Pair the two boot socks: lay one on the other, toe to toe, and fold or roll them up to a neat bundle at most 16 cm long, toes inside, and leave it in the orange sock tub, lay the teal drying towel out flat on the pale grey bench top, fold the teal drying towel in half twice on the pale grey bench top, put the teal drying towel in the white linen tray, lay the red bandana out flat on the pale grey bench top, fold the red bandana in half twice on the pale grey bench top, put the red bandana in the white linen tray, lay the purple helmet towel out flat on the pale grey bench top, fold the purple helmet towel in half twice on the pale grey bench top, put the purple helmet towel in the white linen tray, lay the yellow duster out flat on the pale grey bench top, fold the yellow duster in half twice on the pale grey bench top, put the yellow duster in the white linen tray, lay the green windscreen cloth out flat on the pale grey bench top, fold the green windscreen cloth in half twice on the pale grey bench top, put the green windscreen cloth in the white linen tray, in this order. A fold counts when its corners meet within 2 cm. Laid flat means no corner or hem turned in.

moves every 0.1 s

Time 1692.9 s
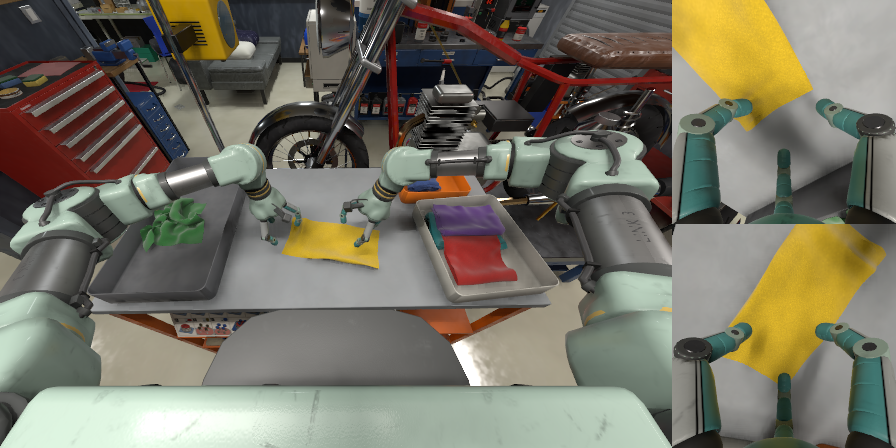C552 R514634347466594496506506600081t500451647i542524646m458525647e591555316 L456635351514599502475505403081t500549646i542476647m458476646e392573307 E500552

R501499498501498499500 L501499499501509500500
R501499498501497498500 L501499500502516501500
R501499498501497497500 L501499501502521501500
R501499498501497496500 L502500501502524502500
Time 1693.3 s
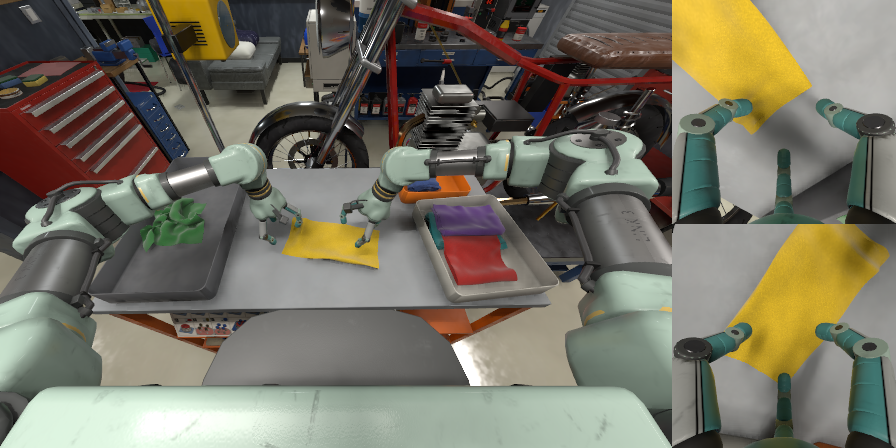C552 R514634347468595496504505600081t500451647i542524646m458525647e591554317 L456635351513599502462507408081t500549646i542476647m458476646e392574308 E500552

R502499498502497496500 L503500501502525502500
R502499497502496496500 L503499500503525502500
R502499497502496496500 L504499500503525502500
R501499498501496496500 L503499500503525502500
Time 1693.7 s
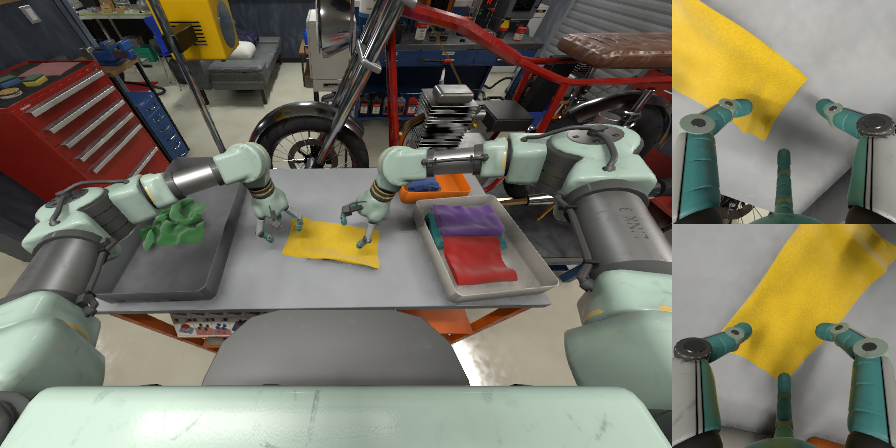C552 R515634346472596497500503600081t500451647i542524646m458525647e589553317 L457635352512599501438508422081t500549646i542476647m458476646e394575308 E500552

R501500498501496496500 L503499501502525502500
R501500499501496496500 L503499501502524501500
R501500498502496497500 L504499501502524501500
R501500498502496497500 L505500500503525502500
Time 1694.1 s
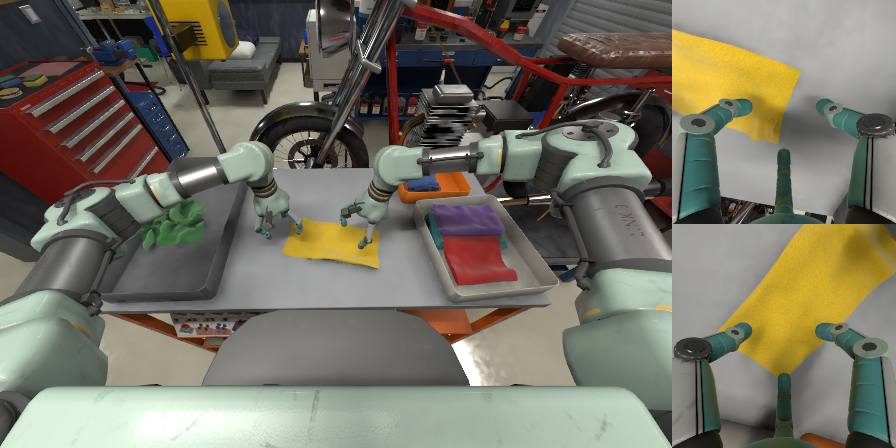C552 R515634346477597497496502600081t500451647i542524646m458525647e587552318 L458635352510599500419508443081t500549646i542476647m458476646e396576309 E500552

R501501497502496496500 L505500499503525502500
R501501498501497496500 L505500499503525502500
R501501498501497496500 L505500499503525502500e509509502
R500501498501497496500 L505500499502525501500
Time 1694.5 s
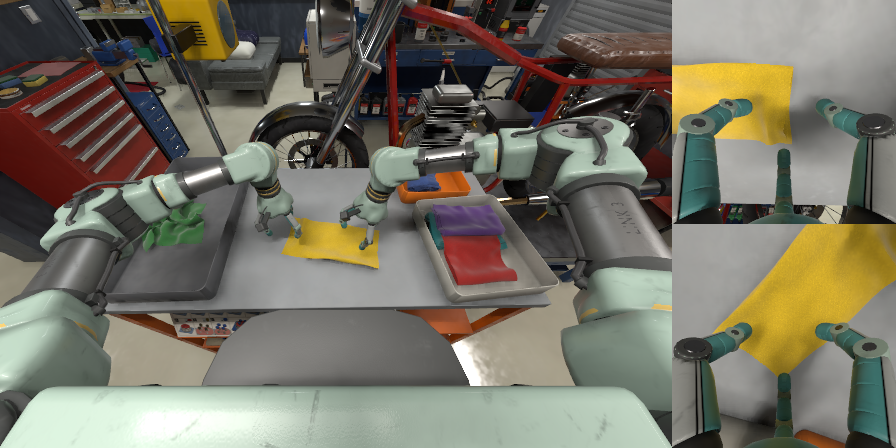C552 R515635346481598498492501600081t500451647i542524646m458525647e586551319 L460636353508600501406508468081t500549646i542476647m458476646e398577310 E500552

R500501498502496496500 L505500499502525501500
R500501498502495496500 L505500500501525502500
R501500497501495497500 L505501499501525502500
R501501497501495497500 L506501499501525502500
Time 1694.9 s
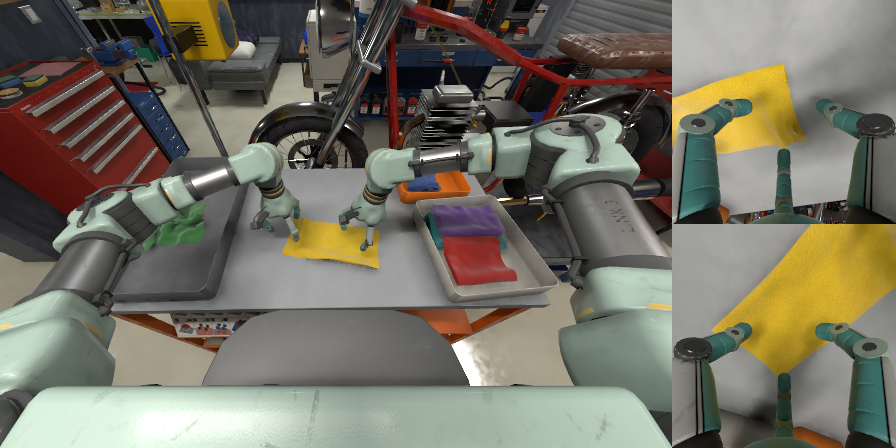C552 R516636346485599498487500599081t500451647i542524646m458525647e583551320 L462637353506600500400506496081t500549646i542476647m458476646e401579311 E500552

R501501497501496497500 L507501499501525502500
R500502498501496496500 L507501499501525502500
R500503498501496496500 L507502500501525502500
R500503498501495496500 L507502500501525502500
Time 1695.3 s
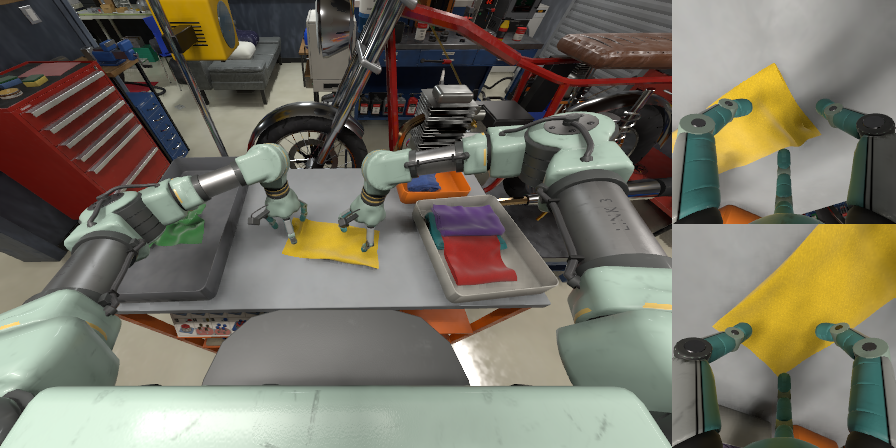C552 R516637345489599499482499598081t500451647i542524646m458525647e581550321 L464638353504600499403504524081t500549646i542476647m458476646e403580312 E500552

R499503497501495497500 L508502500501525502500
R500503497501495497500 L508502499501525502500
R500504497501496497500 L508503499501525502500
R500504498501496496500 L508503499501525502500
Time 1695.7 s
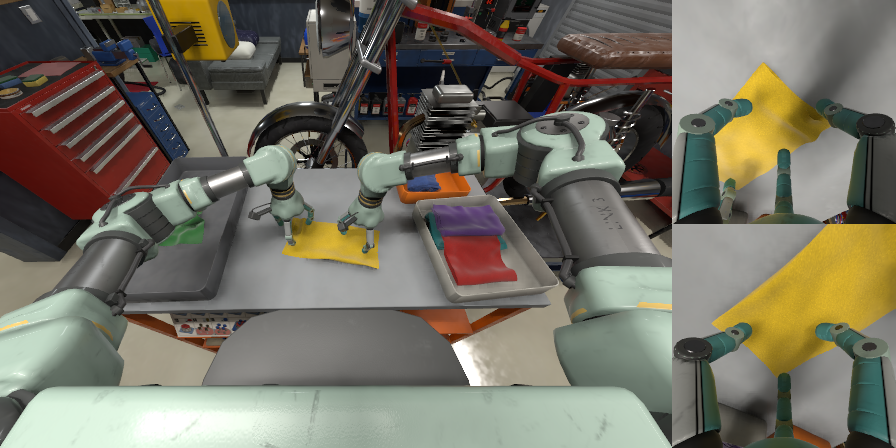C552 R516638345492600499477499597081t500451647i542524646m458525647e579551321 L466639353502600499412502547081t500549646i542476647m458476646e407582313 E500552

R500504498501496496500 L508504499501525501500e513511502
R500505498501496496500 L508504500501524501500e513512501
R500506498501496497500 L508505500500525501500
R500507498500496498500 L509506500500525500500
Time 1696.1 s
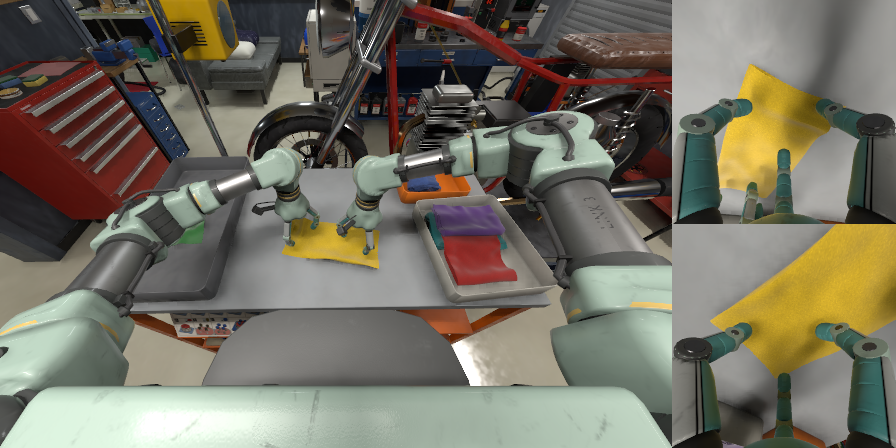C552 R516640345497600500472499596081t500451647i542524646m458525647e577551322 L469640353501600500431501572081t500549646i542476647m458476646e410585313 E500552

R500508498500496498500 L509507499500525500500
R500509498500497498500 L511509499500525500500
R500510499501497498500 L510509499501524500500
R500508499 L509508499501521500500
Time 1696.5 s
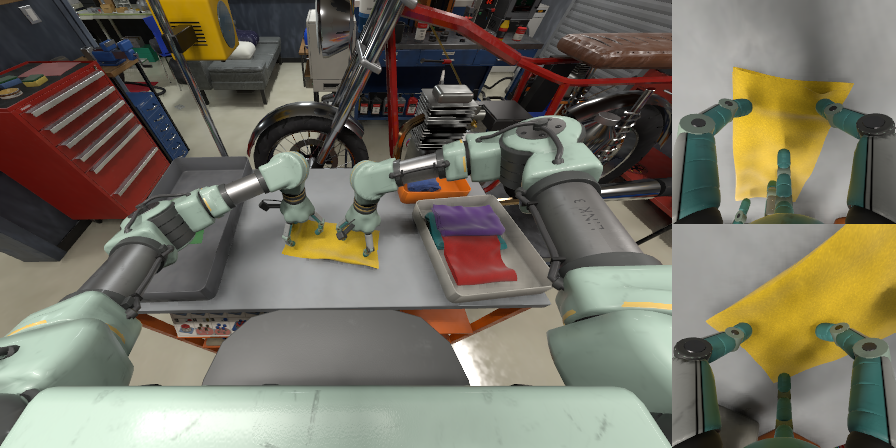C552 R516644345499600500468500595081t500451647i542524646m458525647e575553323 L472644353500600499454501589081t500549646i542476647m458476646e413588313 E500552

R500506499501498499500 L507506498500516500500
L505503498500509500500
hold
L501499499
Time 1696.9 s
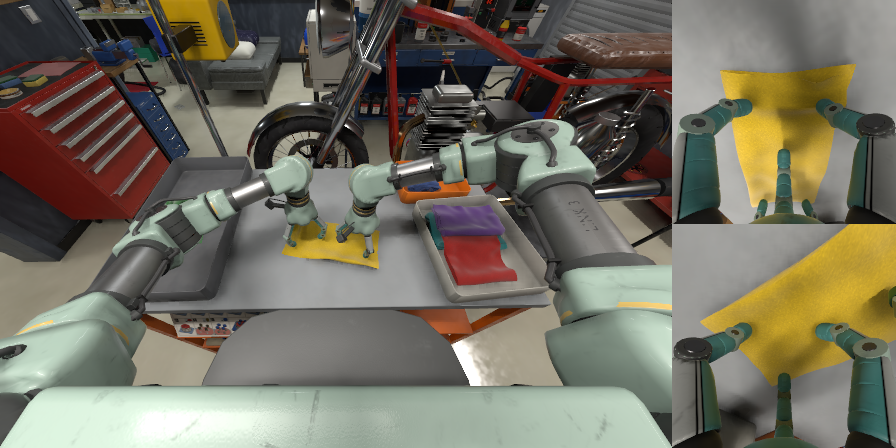C552 R516645345500600501467500594081t500451647i542524646m458525647e574554323 L474646353500600499467501594081t500549646i542476647m458476646e415590313 E500552

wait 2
R499502499 L500502499
R499506499 L500506499
R500509499 L500509499
R501509499 L500509499
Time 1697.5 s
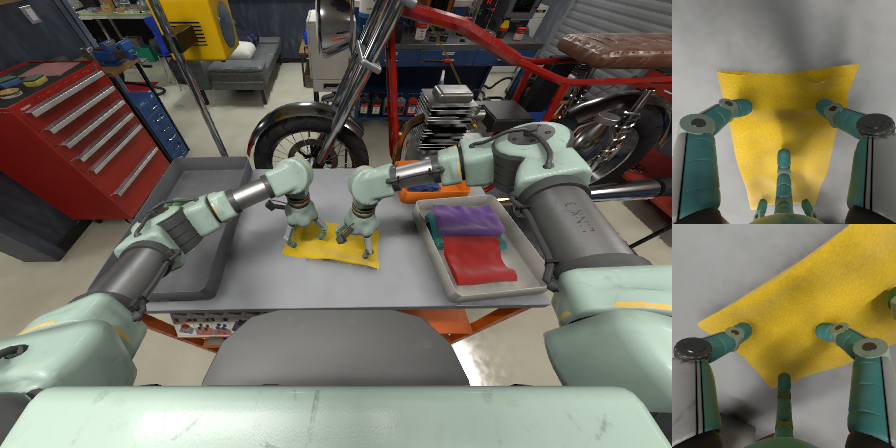C552 R516647345500600500467500594081t500451647i542524646m458525647e574556323 L474647353500600499467501594081t500549646i542476647m458476646e416591313 E500552

R501506499500500500500 L500506499
hold
hold
hold
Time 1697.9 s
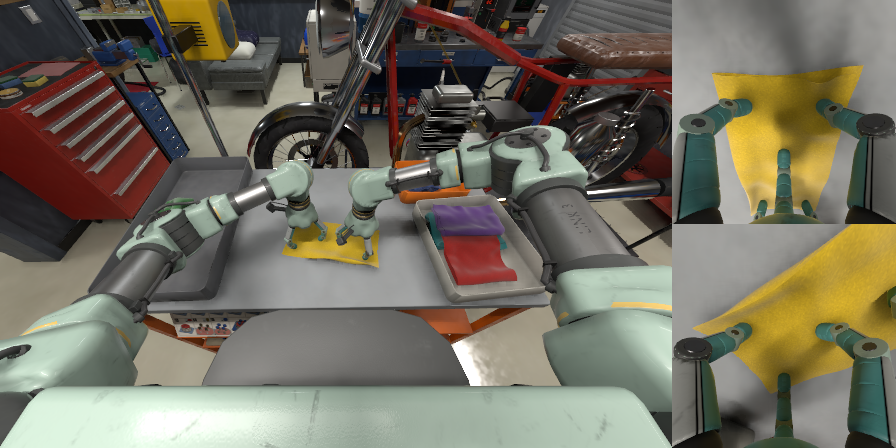C552 R516649345500600501467499594081t500451647i542524646m458524647e574557323 L474649353500600499467501594081t500549646i542476647m458476646e416592312 E500552

R500501501499496500500 L500499497500497500500
R500501504499492500500 L499499493500493500500
R500501508499487500500i501501500 L498500489500487500500
R500501510500483500500 L498500486500483500500m499500500
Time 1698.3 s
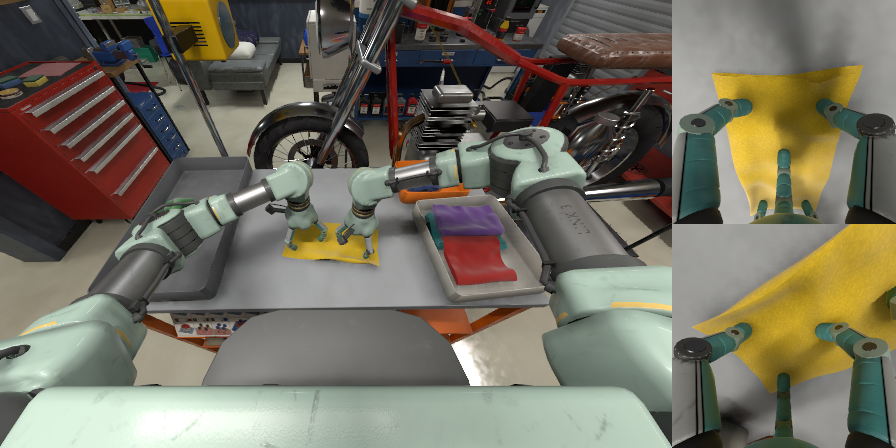C552 R516649346500600500461500592081t500451647i542524646m458524646e573557323 L474649352500600499461501592081t500549646i542476647m458476646e415592312 E500552

R499501512500481500500 L498500484500480500500
R498501512500479500500m499501500 L500500483500480500500i501499500
R498501513500479500500 L501500483500479500500e495503496
R497501512499479500500 L502500483500479500500
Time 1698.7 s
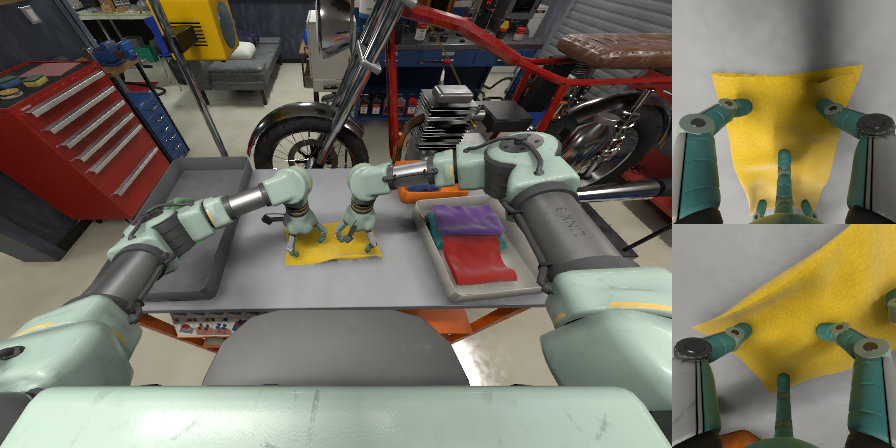C552 R515649351500600501441499581081t500451647i542524646m458524646e572560323 L473649347500600500442501582081t500549646i542476646m458476646e412592311 E500552

R497501512499479500500i501501501 L502500482500479500500
R497501512500479500500 L503500482500479500500m500499501
R496500511500479500500m500502501 L503499481500479500500
R495500510500479500500 L504500481500479500500i501499501
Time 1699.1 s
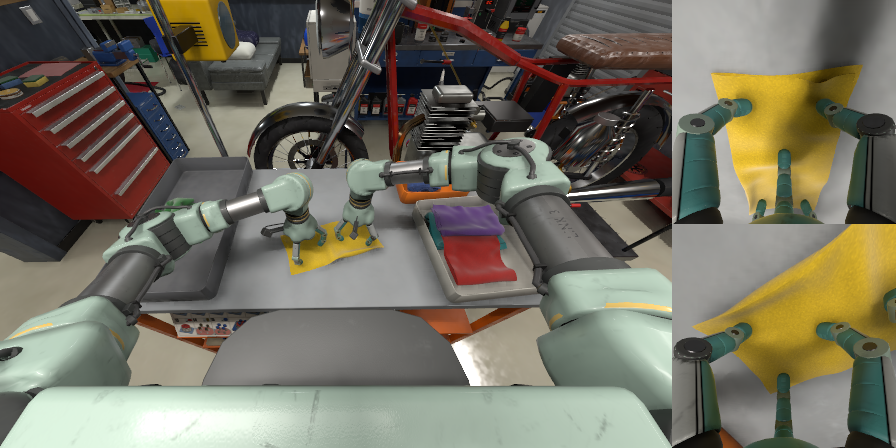C552 R514649355500600501424499565082t500451647i543524647m458524646e570562323 L474649342501600500424500566082t500549646i542476646m457476647e410592311 E500552

R493500509500479500500 L505500481500480500500
R492500508500479500500i499501500 L506500481500479500500
R492500507500479499500m499501500 L508500481500479500500
R492500506500479499500 L509500481500479500500
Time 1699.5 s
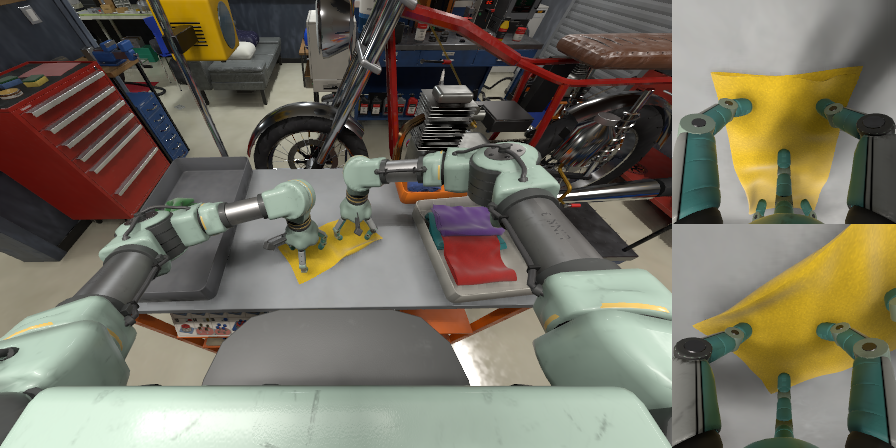C552 R512649358500600501413499549082t500451647i542525647m458524647e568564324 L476649337501600500413501549082t500549646i542476647m457475647e410591311 E500552

R490500505500478500500 L510500481500479500500m501500499
R490500503500478500500 L510500481500479500500i500499500
R489500502500479500500i501500500 L510500480500479500500
R488500500500479500500 L511499480500479500500
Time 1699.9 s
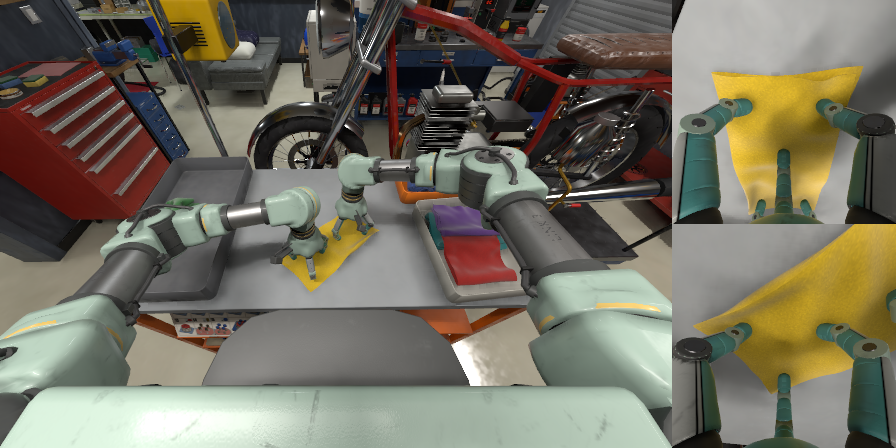C552 R509649360500600500403500524082t500451647i542525647m457525647e564566324 L479649330501600500403501524081t500549646i542476647m458476646e410590311 E500552

R487500499500479500500i501499500 L512499480500480500500m499500500e508502503
R487500498500479500500 L513500481500480500500e509503503
R487500497500479499500 L513500482500480500500i501499500e510503503
R486500496500479499500m501500500 L513500482500479500500
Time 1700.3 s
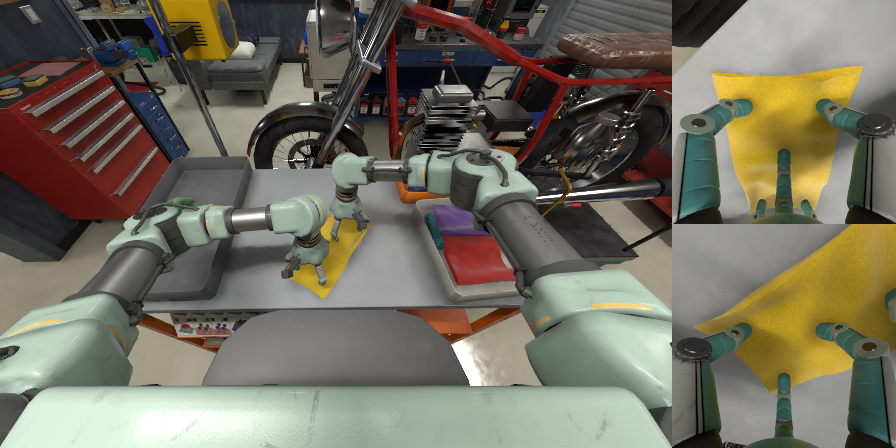C552 R505648360499600500400499501082t500451647i542524647m457525647e561567324 L482649325501600500400501502081t500549646i542476647m458476646e413590312 E500552

R486500494500479499500 L513500482500479500500
R486500493500479500500 L514499482500479500500
R485500491500478500500 L516499482500479500500
R484500490500478500500 L516499483500479500500i501499500
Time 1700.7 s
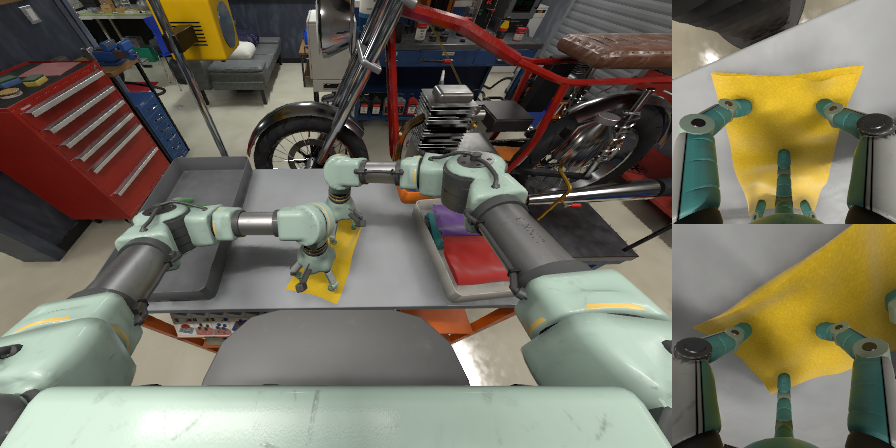C552 R500649359500600500402500478081t500451647i542524647m458524646e558569324 L487649319501600500402501478082t500549646i542476647m458476646e416589314 E500552

R484500488500479500500 L516499483500479500500
R485500486500480500500 L515500482500480500500
R487500480500483500500 L512500478500483500500
R489499476500486500500i501501501e496499500 L509500474500487500500e510504501
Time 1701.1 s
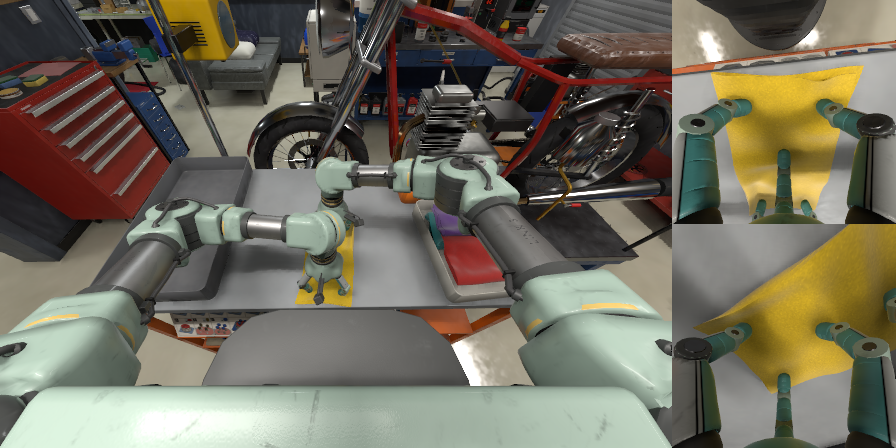C552 R495649355499600500410500457081t500451647i542524647m458524646e555570324 L491649314501600500410501457082t500549646i542475646m458476646e421588316 E500552

R493499476500491500500 L505500475500492500500
R497499479 L502500479
R500500486500497500500i501501500 L501500487500498500500i502500501
Ri501501500
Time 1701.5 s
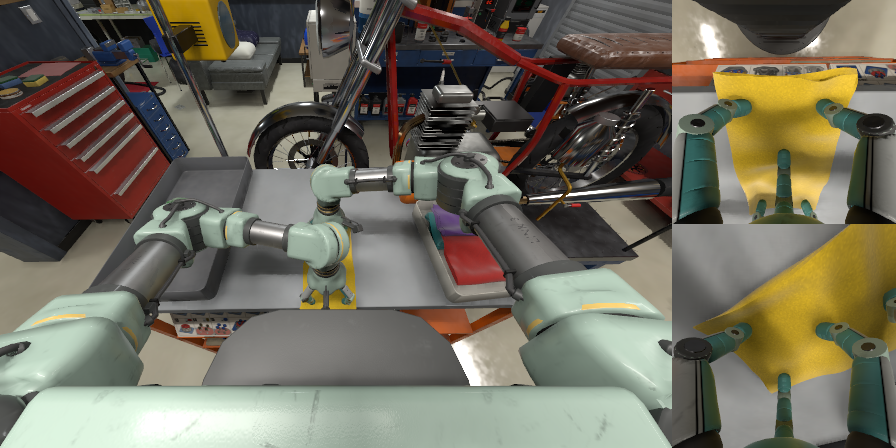C552 R493649349499600500414500450081t500451647i542524647m458525647e556569324 L492649307501600500413501450082t500549646i542475646m458476646e423589316 E500552

hold
Ri501501500
Li501500500
Lt500500501
R500498498m500499500 L499499499
R500495499 L499496499
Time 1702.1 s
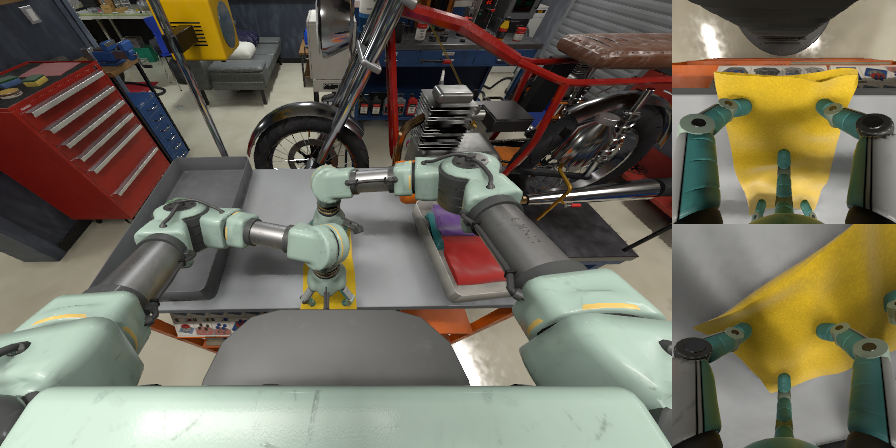C552 R493649348499600500414499449082t500451647i542525647m458525647e556569324 L493649306501600500414501450082t500549647i542475647m458476646e423589316 E500552

R500492499 L499493499
R500490499 L500491499i500500499
R500491499i500499500 L500491499t500500499i499500499
Li499500500
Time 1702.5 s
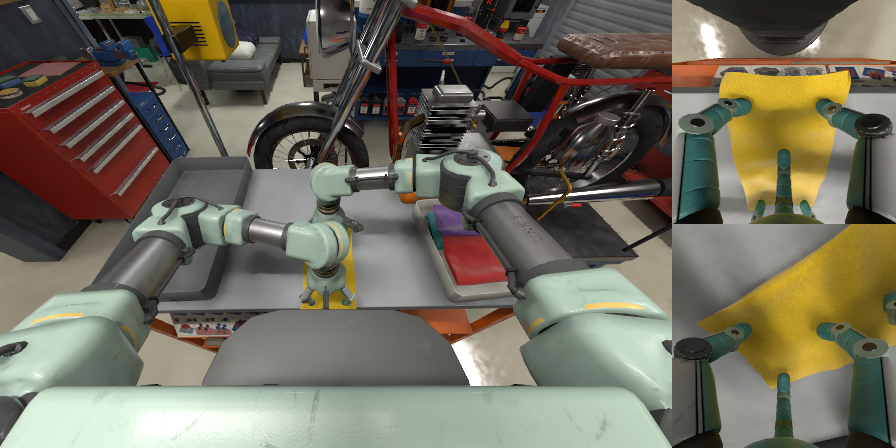C552 R493646348499600500414499449082t500451647i543525647m458524647e556567324 L492647306501600500414501450082t500549647i543476646m458476646e423587317 E500552

R500496499
hold
hold
hold
hold
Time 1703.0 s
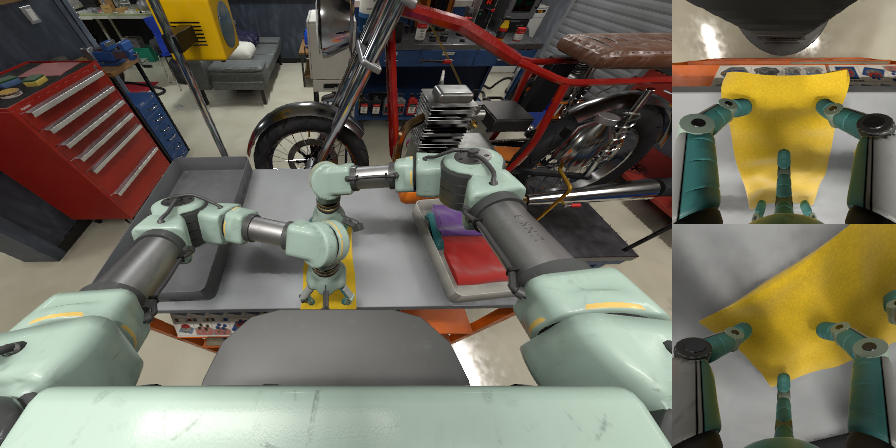C552 R493646348499600500414499449082t500451647i543524647m458524647e556567324 L492646306501600500413501450082t500549646i542476647m458476646e423587317 E500552

R500490499t500496500i503502500m497502500 L500491499t500504500i503498500m497498500
R501482498500501500500 L500482499
R504476496499505504500 L498477499500501495500
R510476492497510508500 L495477499501502490500
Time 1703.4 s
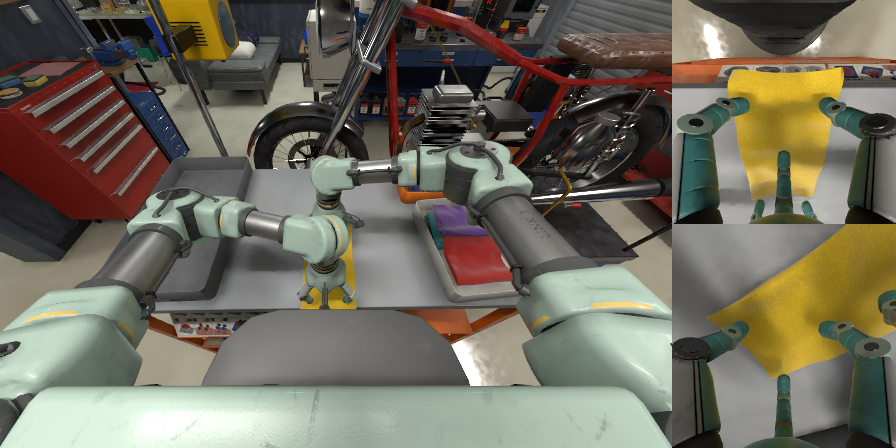C552 R493641348498600500413498451088t500448647i545526647m455526647e557564325 L492642306503600500413503450088t500552646i545474647m455474646e423583318 E500552

R520479486496515512500 L488482497500502486500e458511482
R528481479496516513500 L483485496500502484500
R534484472496516513500 L479488495500502484500
R537486468496515513500 L477489494501502484500
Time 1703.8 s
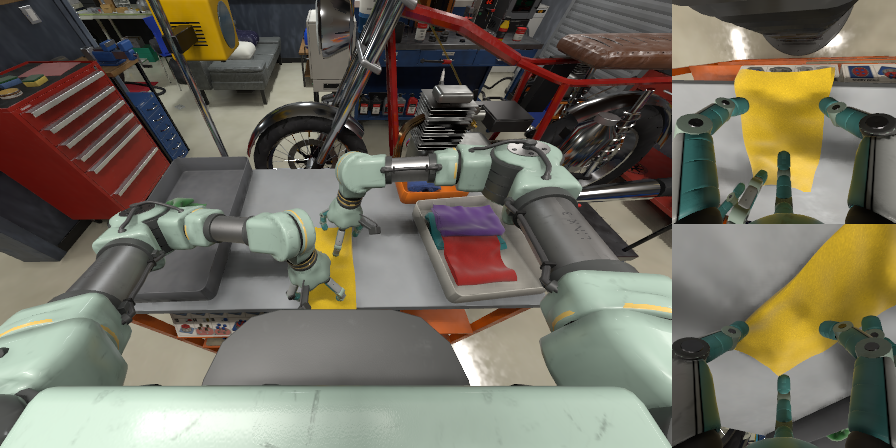C552 R502635341483599497407483467089t500447647i546526647m455526647e574562322 L487637305520598500414518452088t500552646i545474647m455474646e409587312 E500552

R538489465495514512500 L476491495501502485500
R538491464495514512500 L476493495501502485500
R537492463495514512500 L475495495500502485500
R534494462496515513500 L475496494500503484500
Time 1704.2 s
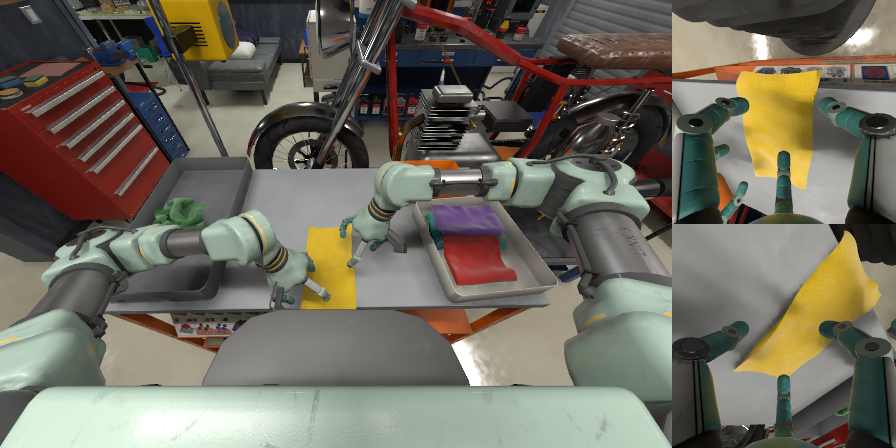C552 R513633330469595496406469484089t500447647i546526647m455526647e595563314 L480635304537593500417533455088t500552646i545474647m455474646e391591300 E500552

R528495461496515514500 L476496493501503484500
R521496460496514515500 L477497492504504483500
R515498459497511517500 L478498491507505483500
R511500459499509519500 L479500488511506483500
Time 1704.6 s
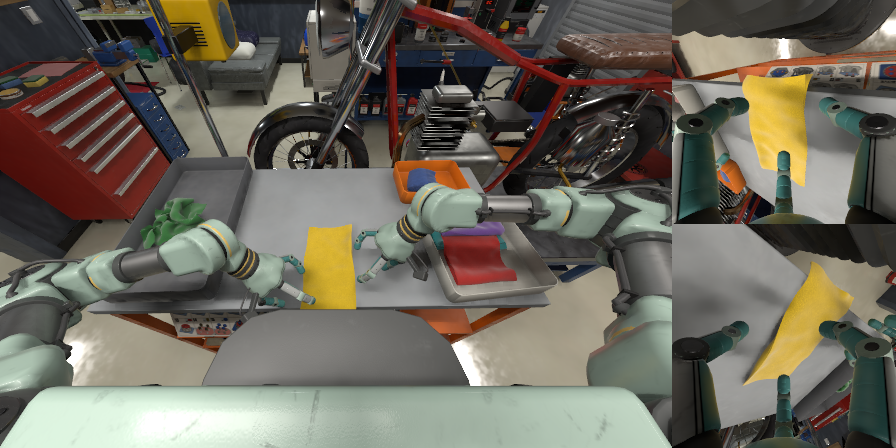C552 R520632318453588499412453499089t500447647i546526647m455526647e612568301 L473634302554584501423550460088t500552646i545474647m455474646e376593283 E500552

R508502458501507521500 L480500486513507483500e464499438
R507503457501506521500 L481500483514507483500e467493438
R505505457502506522500 L482500481515507483500e470486442
R504505459501506522500 L484500481515507484500e473479448
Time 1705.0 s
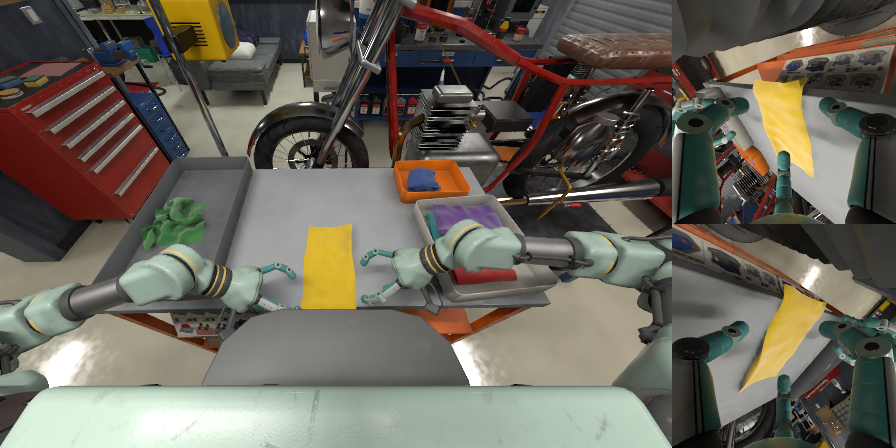C552 R521632306436577504423436504089t500447647i546526647m455526647e625576284 L468634298567574507430566473088t500552646i545474647m455474646e365591263 E500552

R502507464502506522500 L487501483515507484500
R502508471502506521500 L491503486515506484500
R500516479502509518500 L495512490512500485500
R498526484502513515500 L498524492509493487500
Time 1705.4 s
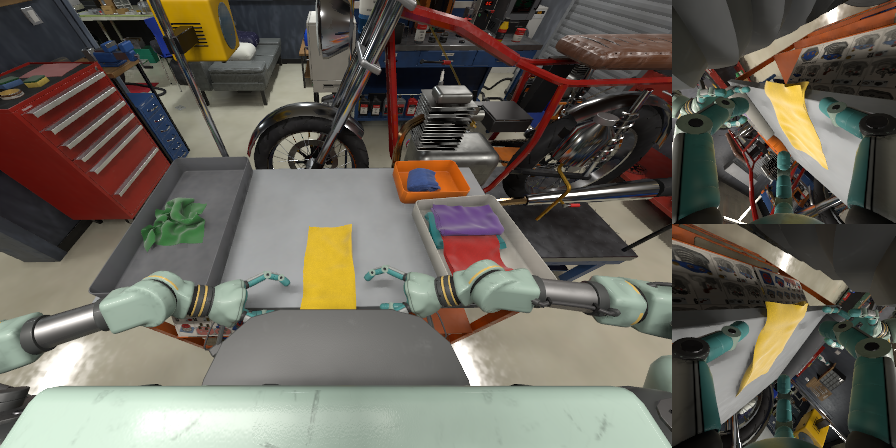C552 R521636296419558512443418508089t500447647i546526647m455526647e632581268 L465636294581557515444582489088t500552646i545474647m455474646e359585250 E500552

R493535489502515512500 L504535495505487489500
R489539493502515510500 L508540497504485491500
R486533497502512508500 L513533500502487493500
R485524499502509505500 L513523503502491495500
